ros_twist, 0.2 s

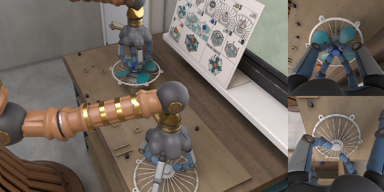R 519 -436 76, 0 0 -100, 71 -70 0, 39, tips 0 -29 163, 146 0 158, 0 29 163, -143 0 160. L 631 39 134, 0 0 -100, 15 99 0, 32, tips 0 25 179, 26 0 179, 0 -27 179, -26 0 179. Base. Camera 230 -881 819, 33 68 -65, 90 -43 0

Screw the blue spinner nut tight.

right_twist: {linear: {x: 0.000, y: 0.000, z: 0.000}, angular: {x: 0.00, y: 0.00, z: 0.00}}
right_gripper: {position: 0.039}
right_thumb: {thumb_x: 0.000, thumb_y: 0.000, thumb_z: 0.000}
right_index: {index_x: 0.000, index_y: 0.000, index_z: 0.000}
right_middle: {middle_x: 0.000, middle_y: 0.000, middle_z: 0.000}
right_ring: {ring_x: 0.000, ring_y: 0.000, ring_z: 0.000}
left_twist: {linear: {x: 0.000, y: -0.001, z: 0.001}, angular: {x: 0.00, y: 0.01, z: -0.56}}
left_gripper: {position: 0.015}
left_thumb: {thumb_x: 0.000, thumb_y: 0.019, thumb_z: -0.009}
left_index: {index_x: 0.011, index_y: 0.000, index_z: -0.012}
left_middle: {middle_x: 0.000, middle_y: -0.008, middle_z: -0.012}
left_ring: {ring_x: -0.011, ring_y: 0.000, ring_z: -0.013}
cmd_vel: {linear: {x: 0.000, y: 0.000}, angular: {z: 0.00}}
